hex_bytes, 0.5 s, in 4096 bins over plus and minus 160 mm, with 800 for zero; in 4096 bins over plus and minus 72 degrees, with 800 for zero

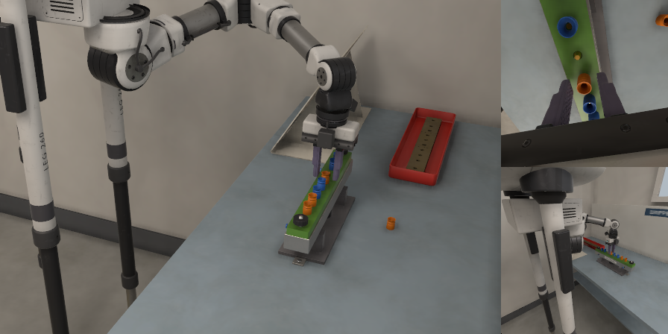R 183 670 1230, -1 100 -1, 93 0 -36, 33. Base. Camera 797, 1 47 88, 100 -3 0

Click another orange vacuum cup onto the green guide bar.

7FE801711800800800B3B800800800
